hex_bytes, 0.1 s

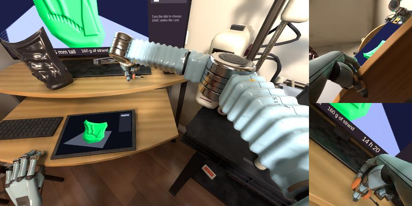R -128 313 548, -1 100 1, -9 -1 100, 31, tips 16 66 127, 25 114 127, 7 113 127, -9 63 58, -22 62 51. L -436 488 215, -22 24 95, 5 97 -24, 25, tips 16 -69 127, 25 -110 127, 6 -111 127, -11 -110 122, -28 -106 106. Head -5 42. Camera 475, 0 67 74, 100 0 0

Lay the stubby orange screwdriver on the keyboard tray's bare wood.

7B57B17C480B7F68B3D99800800800800800800800800800800800800800800800800800800800800800E8C800800800800800800800800800800800800800800800800800
